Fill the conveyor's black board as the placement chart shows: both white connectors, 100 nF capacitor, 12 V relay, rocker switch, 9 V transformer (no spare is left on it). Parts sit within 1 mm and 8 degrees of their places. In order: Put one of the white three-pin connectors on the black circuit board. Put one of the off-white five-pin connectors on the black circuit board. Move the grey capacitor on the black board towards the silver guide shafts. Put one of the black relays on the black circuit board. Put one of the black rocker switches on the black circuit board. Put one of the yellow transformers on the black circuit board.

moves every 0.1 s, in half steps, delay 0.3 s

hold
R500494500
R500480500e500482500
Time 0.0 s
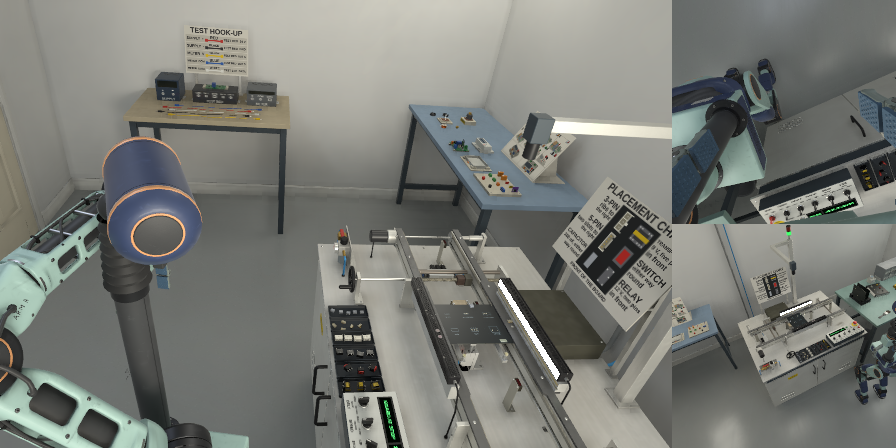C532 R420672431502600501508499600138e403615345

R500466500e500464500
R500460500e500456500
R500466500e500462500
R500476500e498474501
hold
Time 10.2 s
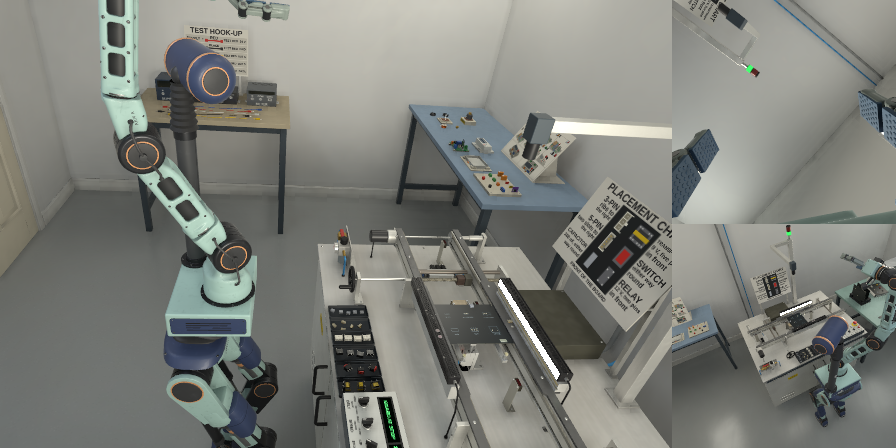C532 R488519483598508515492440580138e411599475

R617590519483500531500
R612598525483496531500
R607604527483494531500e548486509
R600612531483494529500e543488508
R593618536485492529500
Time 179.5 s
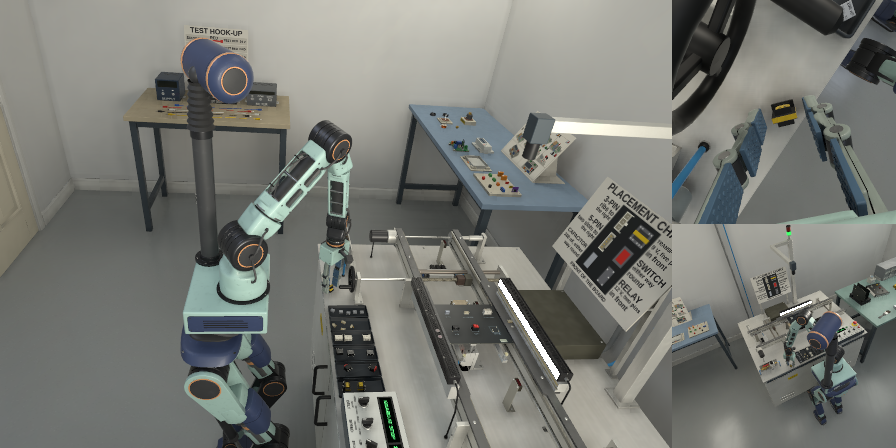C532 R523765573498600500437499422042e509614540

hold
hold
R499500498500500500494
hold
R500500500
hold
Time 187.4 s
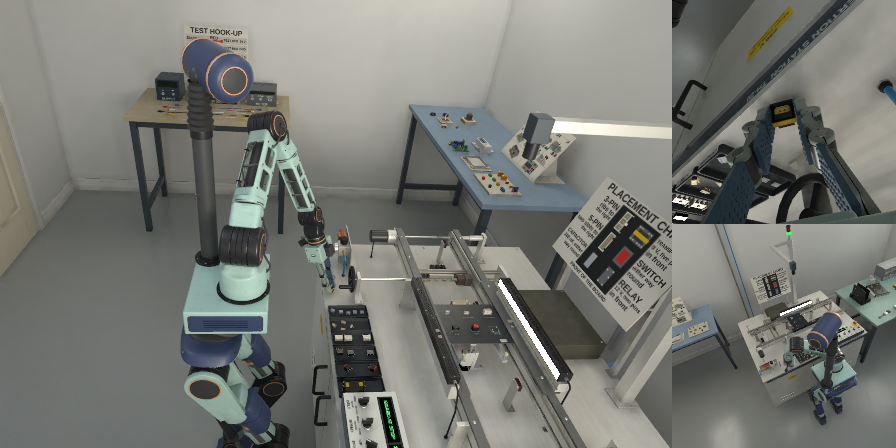C532 R521767574533593486541499591023e464620572

Re530492488
Re531492487
R500498500e531492485
R502490499e523488481
R503476497
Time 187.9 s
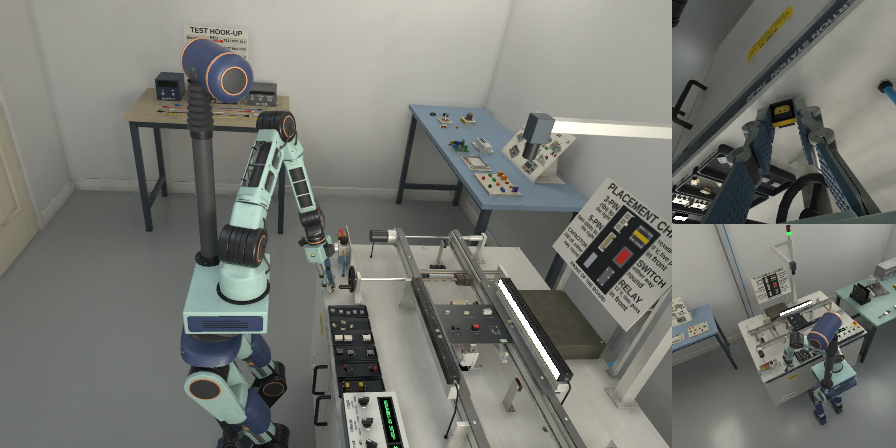C532 R521767574534593486541499591023e472618569

R506454492
R508434487
R511418477498500501500
R515408471
R522400465500500500500
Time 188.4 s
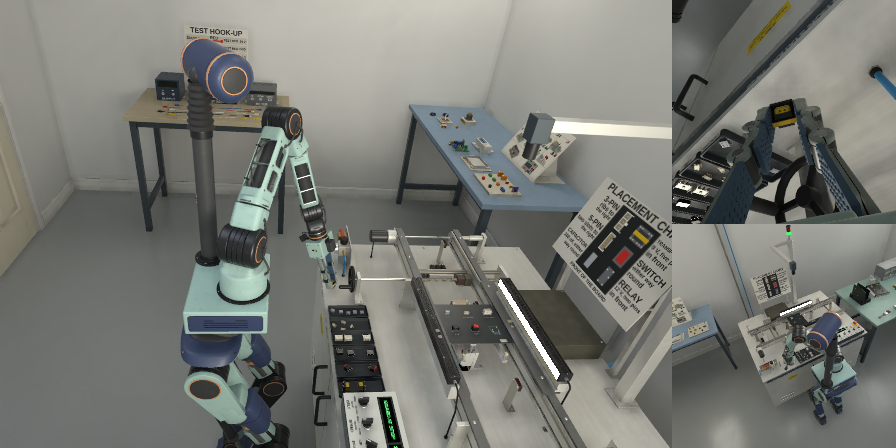C532 R522759573533593487541499591023e475612563

R526400464
R527400461502500499500
R529402460502500499500
R532400457502500499500
R534400458502500499500
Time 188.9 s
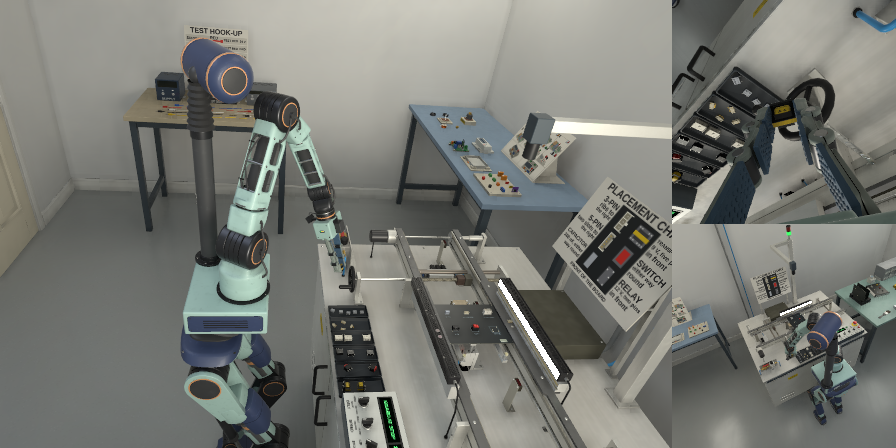C532 R528730563534593488540497592023e472593531

R537402460502500499500
R537406460502500499500
R535408454503500501500
R537412449504500499500
R548416449504498499500
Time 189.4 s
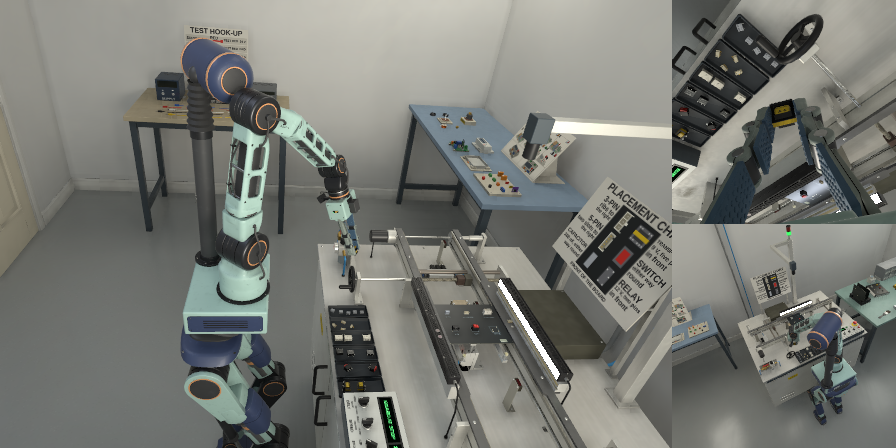C532 R537703552534594492539494592023e462587508

R559424450502496499500
R569442449502494499500
R581460447501492497500
R589490444501490497500
R590516448499488498500
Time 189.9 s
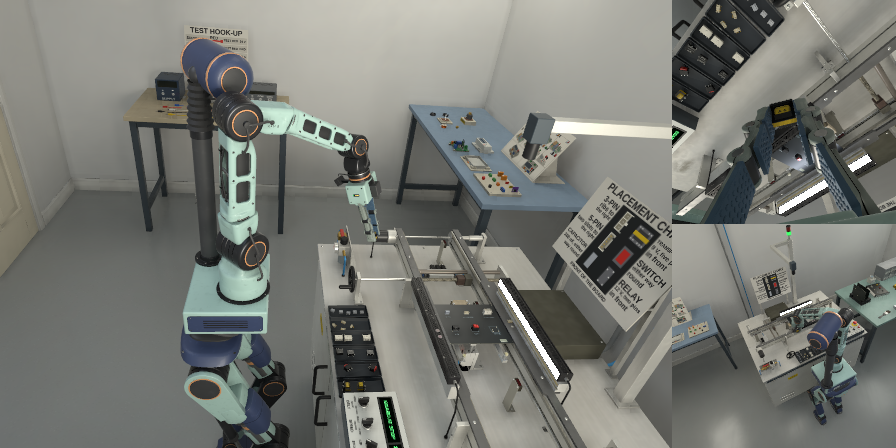C532 R551682538534594496536490593023e457587499

R589534457501486497500
R586546466501488497500
R583558469501490496500
R581566472499488496500
R579572473499488496500
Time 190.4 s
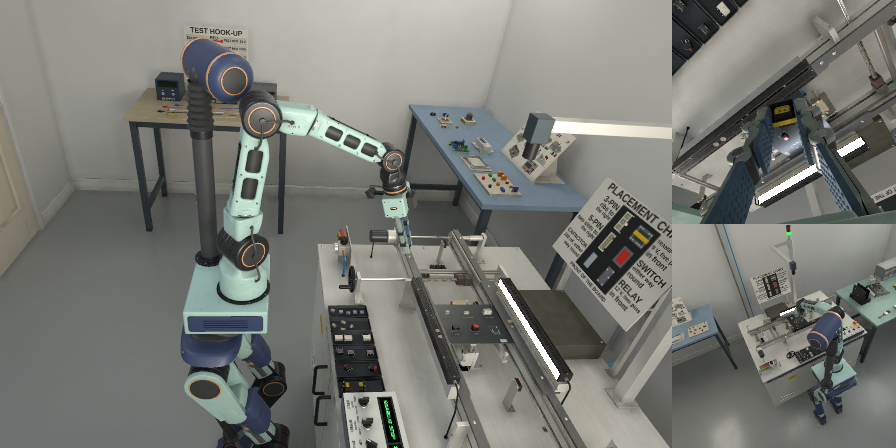C532 R575686525534594501526489596023e471589510

R577576478499490498500
R576578480497490499500
R578580481497490497500
R581574478497490497500
R582566474497488497500
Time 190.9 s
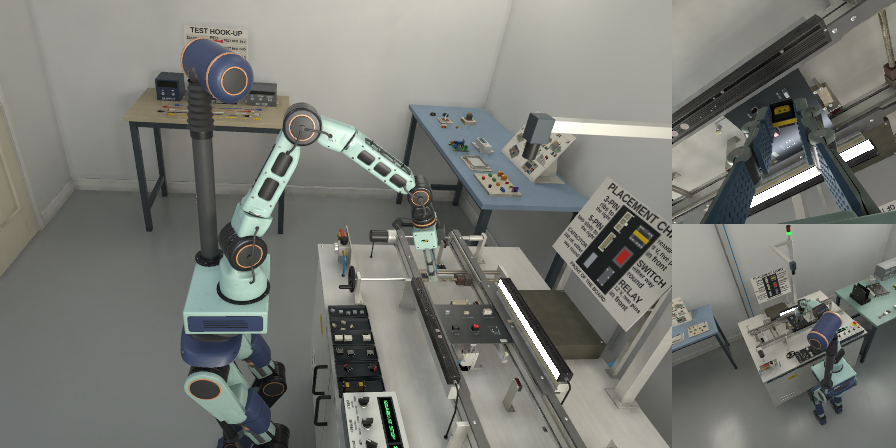C532 R597705518534594504516490598023e496598518

R583558471497486497500
R589550469495484498500
R600534470493480498500
R601520474492480496500
R597510479494482496500
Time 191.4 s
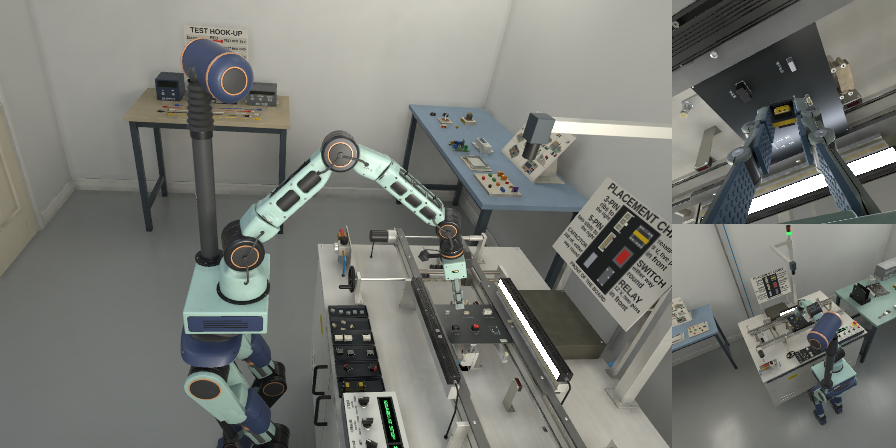C532 R620723510535594504504494600023e520614516

R585510483497486497500
R558524490497492499500
R530538496
R511534501
R503520501
